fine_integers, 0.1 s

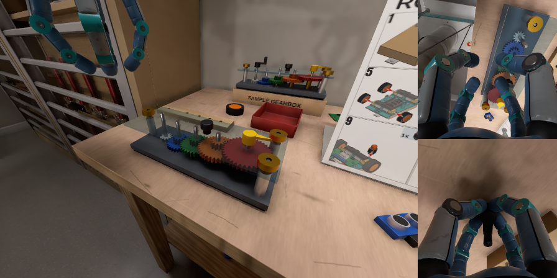R 294 -782 26, 0 1 -100, 20 98 0, 13, tips 0 -10 122, 11 0 122, 0 16 123, -15 0 123. L 289 241 179, 0 0 -100, 60 80 0, 31, tips 0 22 123, 22 0 123, 0 -22 123, -22 0 123. Base. Head 26 33. Camera 157 39 199, 75 37 -55, 44 -90 0
29432,-78189,2558,-3178,-31237,-79,1290,0,-1019,12220,1142,0,12193,0,1612,12277,-1452,0,12260,28881,24077,17858,-9972,-29788,-28,3115,0,2221,12289,2167,0,12274,0,-2235,12284,-2195,0,12319,0,0,0,4544,5769

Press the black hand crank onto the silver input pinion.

29478,-78159,3989,-3310,-31225,-79,0,0,566,11235,-765,200,11024,-100,-1085,10579,1040,200,10663,28887,24082,17856,-9972,-29790,-27,3135,0,2230,12288,2177,0,12236,0,-2340,12268,-2219,0,12328,-12,0,0,4541,5769
